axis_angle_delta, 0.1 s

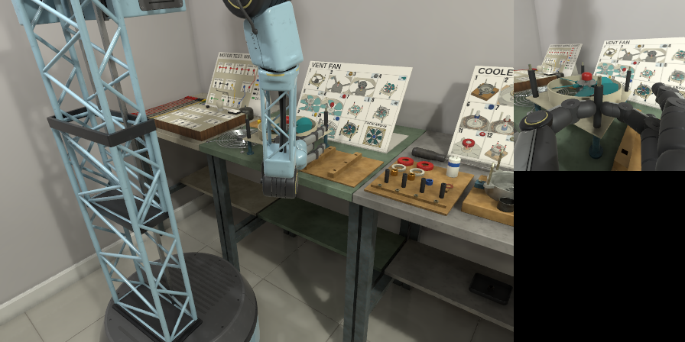R 346 -340 901, 90 44 4, 44 -90 -1, 6, tips 0 -17 158, 30 94 176, 0 12 160, -30 94 176. Camera -541 -924 1322, 68 58 -45, 61 -79 -8

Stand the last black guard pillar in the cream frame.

position: 0.0 0.0 -0.1; rotation: -0.53 0.77 -0.35 0.1; gripper: 0.9; thumb: 0.0 -0.2 0.0; index: 0.0 0.0 0.0; middle: 0.0 0.2 0.1; ring: 0.0 0.1 0.0
